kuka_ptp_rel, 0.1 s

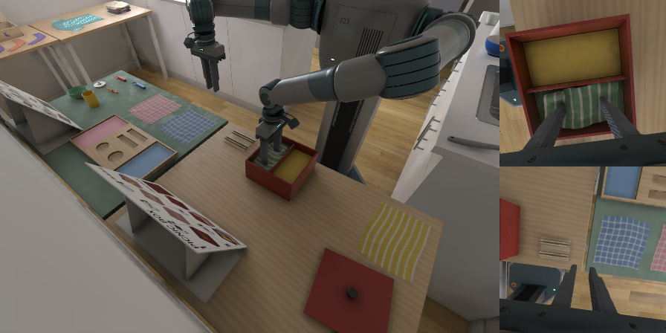R joints 85 77 -75 128 -85 99 -129, 433 -417 229, 0 0 -100, -1 -100 0, 25. L joints 100 -2 -118 101 -84 60 8, 486 -100 76, -1 0 -100, 100 0 -1, 72. Torso joints 682. Base. Camera 1027 232 722, -52 -42 -75, -60 80 -3

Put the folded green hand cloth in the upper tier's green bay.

L: PTP_REL {A1 -0.03, A2 0.02, A3 0.01, A4 -0.14, A5 0.05, A6 0.03, A7 -0.16}
L: GRIP(71.9)
